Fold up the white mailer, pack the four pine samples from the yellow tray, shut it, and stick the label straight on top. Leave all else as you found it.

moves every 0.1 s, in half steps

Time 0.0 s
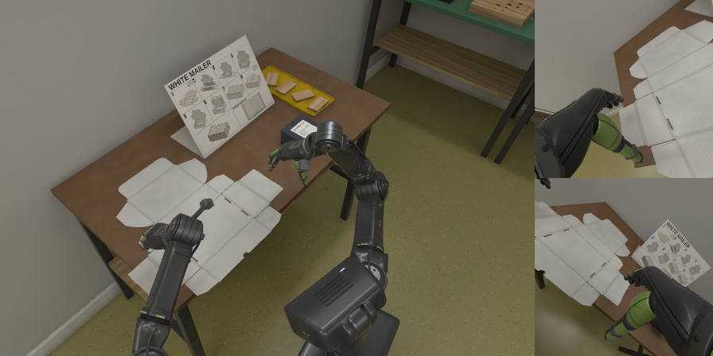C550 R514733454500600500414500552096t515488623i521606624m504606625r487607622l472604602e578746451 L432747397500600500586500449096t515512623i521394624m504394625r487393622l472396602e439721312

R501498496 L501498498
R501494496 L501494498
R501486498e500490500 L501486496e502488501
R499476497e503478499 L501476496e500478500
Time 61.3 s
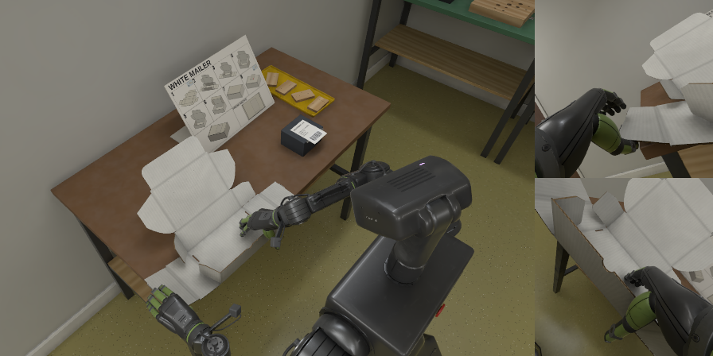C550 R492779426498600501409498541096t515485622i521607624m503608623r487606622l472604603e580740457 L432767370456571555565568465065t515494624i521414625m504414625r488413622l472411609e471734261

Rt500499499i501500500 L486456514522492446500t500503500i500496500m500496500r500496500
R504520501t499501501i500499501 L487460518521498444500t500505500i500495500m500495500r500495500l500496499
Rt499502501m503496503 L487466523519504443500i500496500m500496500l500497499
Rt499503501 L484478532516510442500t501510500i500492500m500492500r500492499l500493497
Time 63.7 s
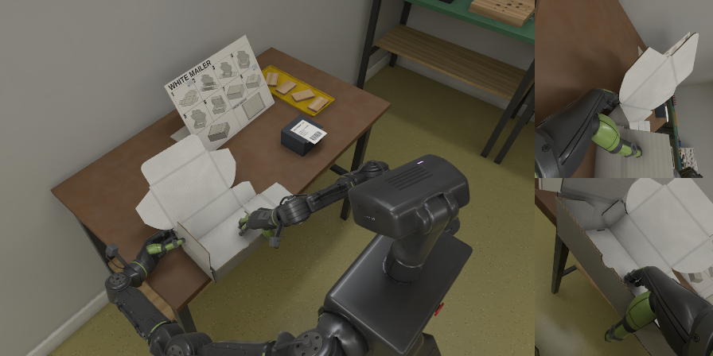C550 R491779427497600502409497541096t515487623i521606624m504609625r487606622l472604602e580740457 L431762418585496552543449426092t516505625i521397625m504398625r487398622l472398604e456737325

R505522498i500495502m500488502r500496500l500497502 L526492482500522511500t499489500m500501500r500511500l501508504
R505522498t500504501i500496501m499497501r500493500l501495503 L526492482500522511500t500488500m500497500r500505500l500507503
R505522498t500508501i500494501m499497501 L523492485499518508500t500492501i500506501m500502500r500501500l500502501
Ri500495501 L514494490t501476499i500518502m500512500r500503500l500501501
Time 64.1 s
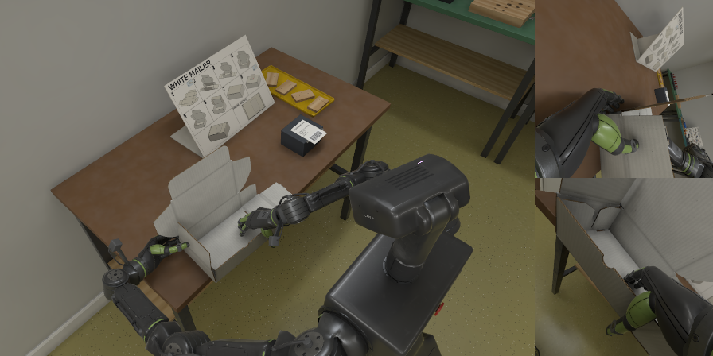C550 R491779427497600501409497540093t515496625i521601625m504606624r488599622l472599605e580740457 L436760414593504537534452419077t516492625i521399625m504402625r488406622l472408608e455736325

Rt500506501i500495501m500496502 Lt501470496i500522501m500516499r500504500l500501500
Rt500504500i500495501r500498500l500499501 Lt501478497i500515500m500511499r500504500l500504501
Rm501496502 L504500501i500510498m500512499l500510501
Rt500501500i500496501 Lt500498499i500506498m500514499l500513501
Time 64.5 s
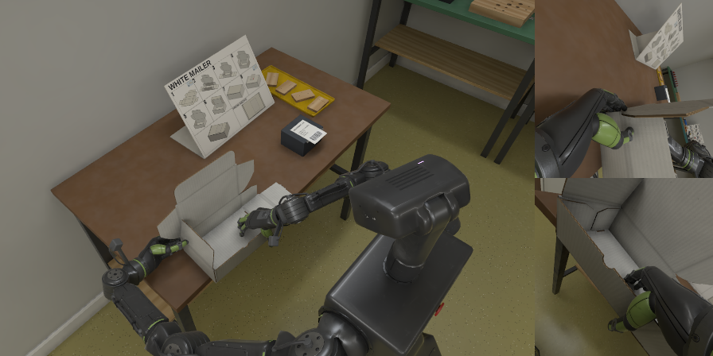C550 R491779427497600501409497540085t515502625i521600626m503606624r488597622l473597606e580740457 L436760413593504536534452419040t516471623i521420626m504413625r488406621l473412609e455735325

Rt500501500i500496501 L505498504497496503500t500499500l500511500
R506522500 L505496508489482511500t500505501i500499500m500509500r500505501l500503500
R504522501t501503500i500495500m500495502r500499500l500501500 L508494512484470520500t500512502i500496501m500504500r500508500l500496500e488502419
L516498515485460522500t501515501i500493501m500498500r500508500l500493500
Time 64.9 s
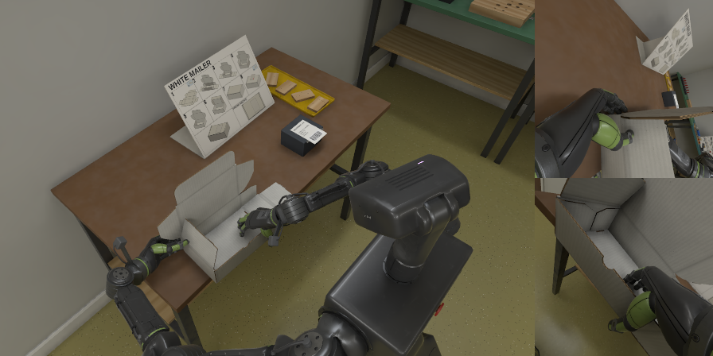C550 R490779427497600501409497540085t515502625i521599626m504605624r488596622l473595607e580740457 L436760414589511543543450425039t514475623i521423625m504420625r488410622l473421609e454736315

L525504518488454521500i500497500m500498500r500507500l500496500
Rt500500501i500497501m501497502 L528512517492452521500t501512500i500497500m500497500r500502500l500497500
Rt500497500i500498501 L524516511497454520500t500506500
Rt500497500m501498502 L518512504500462522500t498503500r499499500e490468458
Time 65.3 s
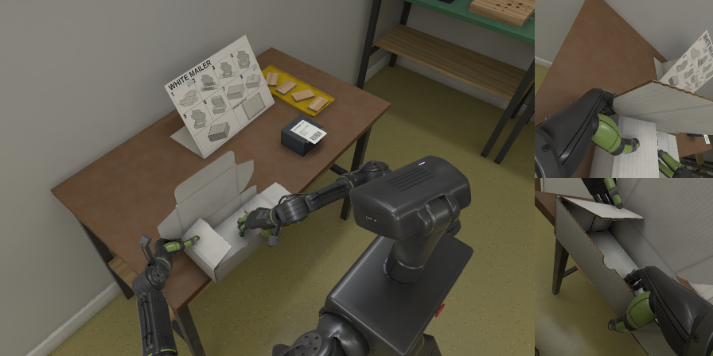C550 R490779427497600501409497540084t515502626i521598625m504604624r488596622l473596606e579740457 L439762417565531570575456450061t517494624i521417625m504418625r488416622l473415609e452733300

L513506500500474523500
Rt500503500i500496500m500496501 L511504500500480523500t496503500
L510504497495476524500t497501500i500499500m500499500l500499500e521540489
Rt500504500r500499500 L504502495488468525500t497500500i500497500m500497500r500498500l500497500e533564497
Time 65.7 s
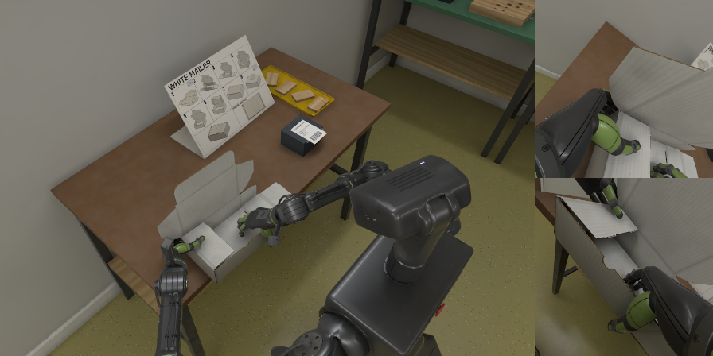C550 R490779427497600501409497540083t515502625i521598625m504604624r488596622l473596606e579740457 L440764417545541579589470465064t517496624i521417626m504417625r487414622l473414609e453733296

Rt500500499i500497501l500499500 L497500490483462523500t498502500i500492500m500492500r500494500l500496500
Rt500498500i500498501m500498502 L495500490478460518500i500492500m500492500r500494500l500494499
Rt500497500 L497504492477462504500t498500500i500495500r500496500
Rt500497500 L500510496476464485500m500498500
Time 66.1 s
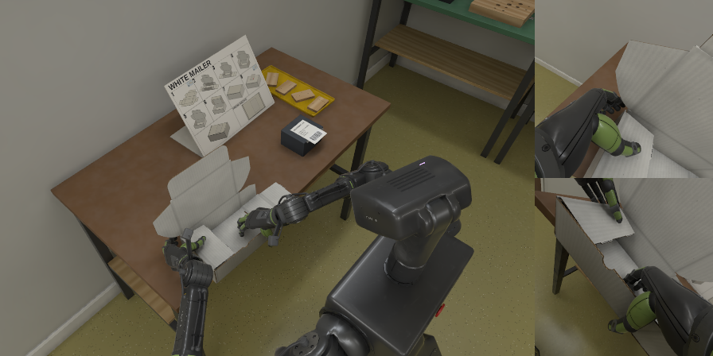C550 R490779427497600501409497540085t515501625i521598625m503604624r488595622l473595607e579740457 L439764415518557580597477495076t517500624i521409626m504409625r487408622l473409608e457742300

Rt500498500 L503514497475466471500t498493500i500504500m500505500r500504500l500503501
Ri500498501 L507516498475468465500r500504500
Rt500499500i500498500 L511514500476468467500t499486500i500511500m500512500r500511500l499505501
L513512499476466474500t499494501i500501500m500499500r500504500l499502500
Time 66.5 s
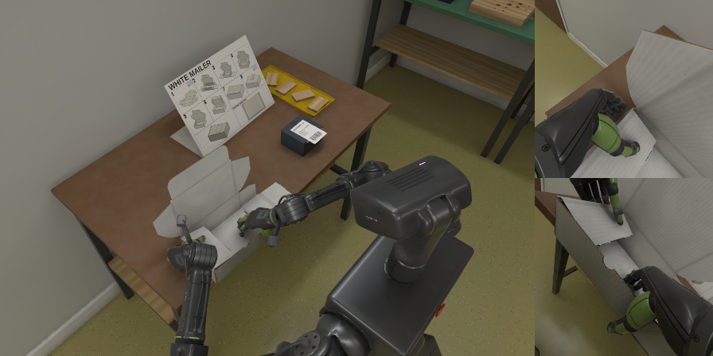C550 R490779427497600501409497540087t515499625i521598626m503604624r488595622l473595606e579740457 L440767414514567573588458523067t515497624i521414626m504415625r487413622l473413610e457743310

Rt500502500 L516512497479462488500t500492501m500498500l499500499
L515512495482458508500i500496500
Rt500501500 L512514490485458522500t500492500i500502500m500502500r500501500l499498498e515508546
R506522500 L506516483489456524500r500503500l499500498e515510540
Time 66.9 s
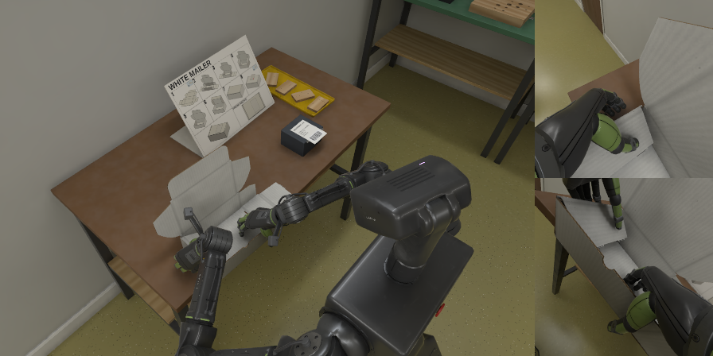C550 R490779427497600501408497540086t515500625i521598625m504604624r488595622l473595606e579740457 L442769411492576565577464552063t517491625i521414626m504413625r487415622l473416611e459744321

Rt500499500 L500516483492462516500i500504500r500504500
L498510489t499493500i500503500m500503500r500504500l500502499
Rt500499500 Lt499492499i500504499m500503499r500503500l500502500
Lt499490499i500504499m500504499r500503500l500503500
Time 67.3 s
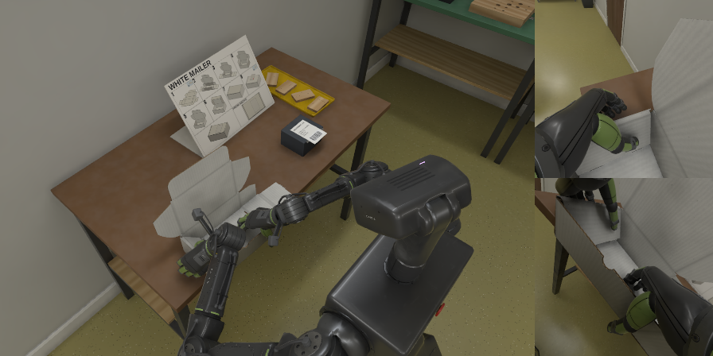C550 R490779427497600501408497540087t515499625i521598625m504604624r488595622l473595606e579740457 L442771409477577560570471565056t517489625i521418626m504417625r487420622l473418609e461745325

Lt499488499i500504500m500504500r500503500l500503500
L496502499500498500500t499487499i500505500m500504500r500504500l500503500
Lt499486498i500506500m500505500r500504500l500503500
Lt500485498i500506499m500505499r500504500l500504500
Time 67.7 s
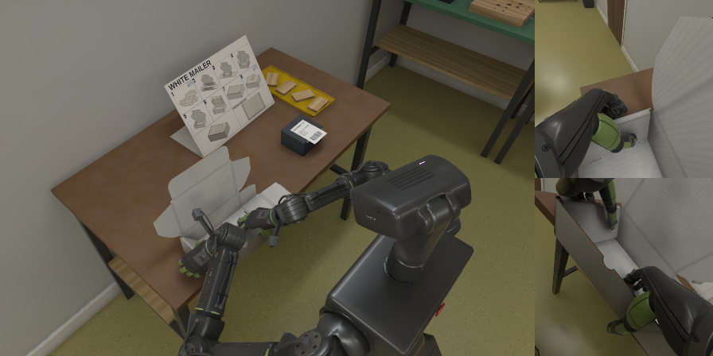C550 R490779427497600501408497540088t515499625i521598625m504604624r488595622l473595606e579740457 L442771409476577559570471565044t516482624i521424625m504422625r487424622l473422609e461746325

Lt500485497i500506499m500506499r500505500l500505500
Lt500485497i500506499m500506499r500505500l500505500
Lt501485497i500506500m500505500r500504500l500504500
Lt501485497i500506500m500505500r500504500l500504500
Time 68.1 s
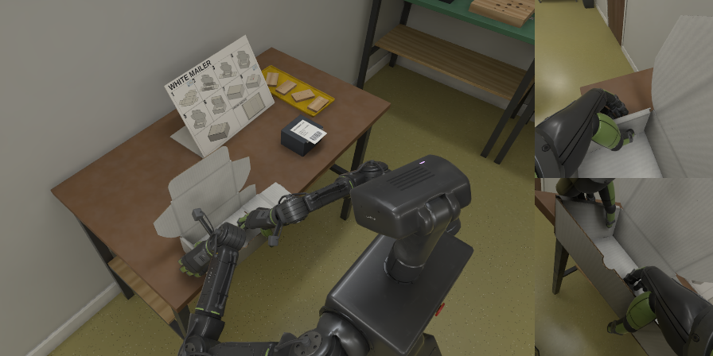C550 R490779427497600501408497540088t515499625i521598625m504604624r488595622l473595606e579740457 L442772409476577559570471565028t515473623i521432624m504429624r487430622l473427609e461746325

Lt501485496i500506499m500505500r500504500l500504500
Lt501483496i500506499m500505500r500504500l500505500
Lt501482495i500506499m500505500r500504500l500504500
Lt502481494i500506499m500505499r500504500l500504500
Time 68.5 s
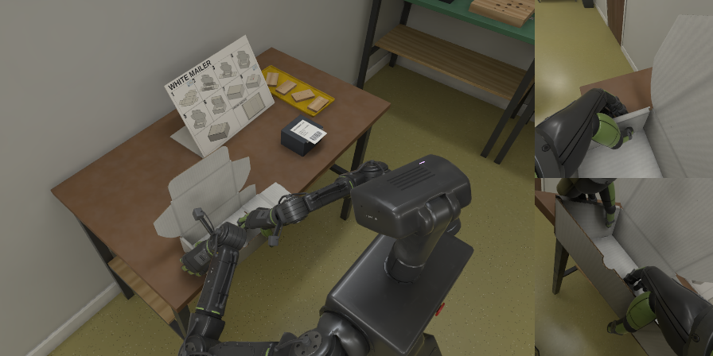C550 R490779427497600501408497540088t515499625i521598625m504604624r488595622l473595606e579740457 L443771410477577560570471565018t515470623i521438624m504435624r487434622l473432609e461746326

Lt502480493i500507498m500505499r500504499l500504500
Lt502478493i500507498m500505499r500505498
L492500493503498497500t502476492i499507498l500503500
L490500492513498488500t502474491i499508498m500505499
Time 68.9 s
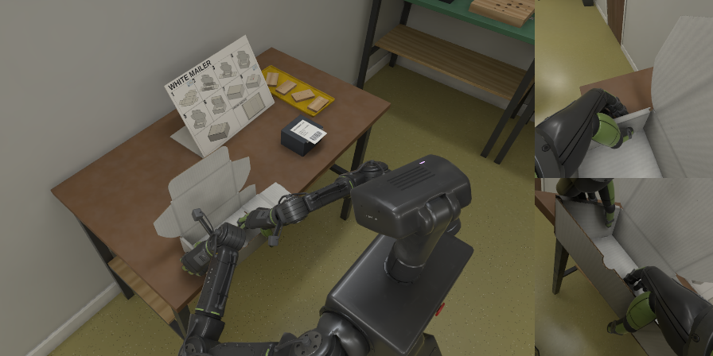C550 R490779427497600501408497540088t515499625i521598625m504604624r488595622l473595606e579740457 L442771409478576561569468565017t515470624i521440624m504437624r487435622l473437609e461746325

L489500489520498480500t503473490
L489498489521500478500t504471488m500505498r501503499
L490498492517500483500t505469487
L491498495511498489500t506468487
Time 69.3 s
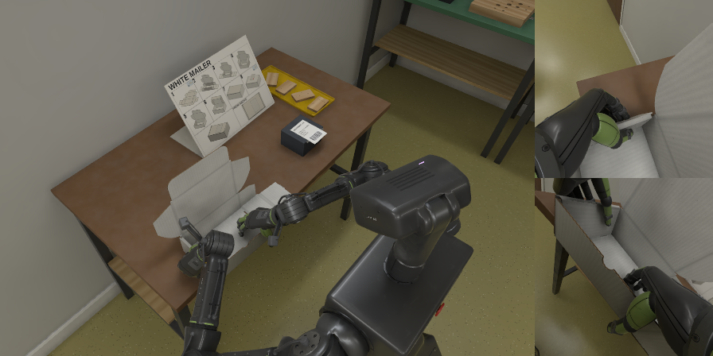C550 R490779427497600501408497540088t515499625i521598625m504604624r488595622l473595606e579740457 L442771409487571570565453560017t513471624i520443623m504437624r488435621l473437609e462748319

L495498496500498500500t507467486i500506498m500506498
L498498499489498511500t507466485i500506497
L501498503484498520500t507466485i500507497m500507498e496488526
L501498503481498521500t507466484i500508496r500504499
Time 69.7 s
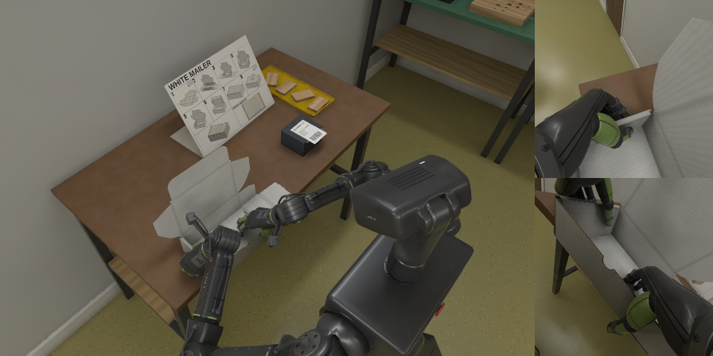C550 R490779427497600501408497540088t515499625i521598625m504605624r488595622l473595606e579740457 L442771409480575563569465564015t515468623i521441623m504437624r488435621l473437609e461746322

L498500499485498516500i500511496m500508497l499502500
L496500499t505467484i500512495
Lt505467484i499514495m500509497r500505499l500502500
Lt505466483i499515494m500509496l501503500
Lt505465483
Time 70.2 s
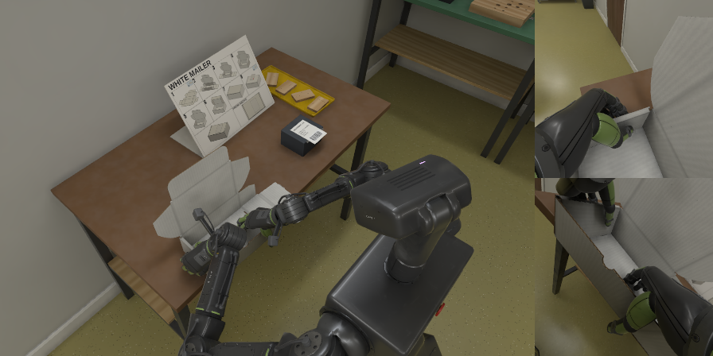C550 R490779427497600501408497540088t515499625i521598625m504605624r488595622l473595606e579740457 L443771409476577560570471565014t516467623i521440624m504437625r487436622l472437610e461746325

L493502495504498495500t505464482r501505498l500502499
L491502495512498485500t505463481i499516494m501509496r501506498l500501499
L490500492520498480500t505462480i499516493
L490500492524498477500t506461479m500510496r500505499l500503500
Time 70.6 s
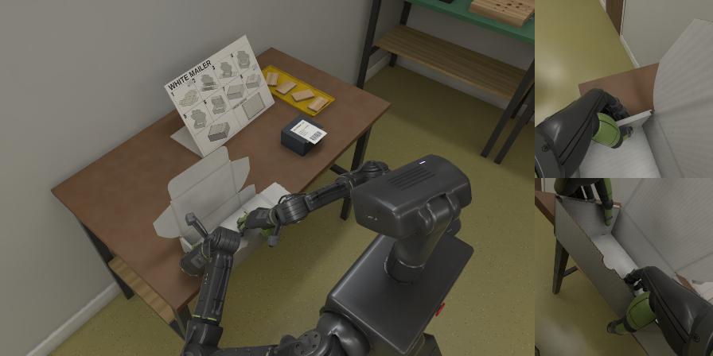C550 R490779427497600501408497540088t515499625i521598625m504605624r488595622l473595606e579740457 L442771409484573567567459562013t515468623i520442623m505437624r488436621l473437609e462747322

L490500492518498481500
L493498495511498489500i500512495m500510496l500502500
L496500499502498501500
L499500502492498510500
